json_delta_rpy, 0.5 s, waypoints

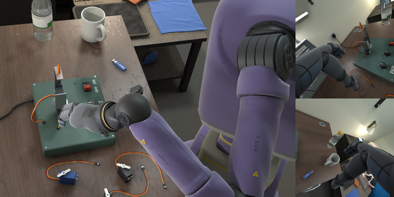R 506 36 300, 0 0 -100, 100 0 0, 83, tips 17 -11 104, 26 92 107, 7 92 107. L 376 478 203, 11 -12 -99, -97 -25 -8, 83, tips 17 11 104, 26 -92 107, 7 -92 107. Camera 75 973 1037, 20 -60 -77, -87 -46 14

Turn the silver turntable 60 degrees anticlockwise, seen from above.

{"right": {"position": {"x": 0.1, "y": 0.4, "z": 0.7}, "rotation": {"roll": 0.1, "pitch": -0.1, "yaw": 0.0}}, "left": {"position": {"x": 56.5, "y": -6.6, "z": -14.5}, "rotation": {"roll": -15.4, "pitch": -8.1, "yaw": 17.5}}}
